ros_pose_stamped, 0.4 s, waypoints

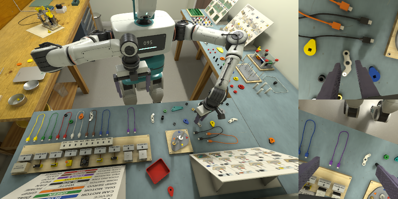R 350 -129 253, 0 0 -100, 0 100 0, 128. L 504 232 36, -1 0 -100, 19 -98 0, 32. Base. Camera 782 -192 782, -56 19 -81, 29 96 2
right_pose: {position: {x: 0.3496, y: -0.1293, z: 0.2531}, orientation: {x: 0.001, y: 1.000, z: 0.000, w: 0.000}}
right_gripper: {position: 0.1280}
left_pose: {position: {x: 0.5044, y: 0.2318, z: 0.0363}, orientation: {x: -0.995, y: -0.097, z: 0.005, w: 0.000}}
left_gripper: {position: 0.0323}
base: {forward: 0.0000, left: 0.0000, turn_left: 0.000}

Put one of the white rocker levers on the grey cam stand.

right_pose: {position: {x: 0.3494, y: -0.1293, z: 0.2529}, orientation: {x: 0.001, y: 1.000, z: 0.000, w: 0.000}}
left_pose: {position: {x: 0.5062, y: 0.2333, z: 0.0139}, orientation: {x: -0.995, y: -0.097, z: 0.001, w: 0.002}}
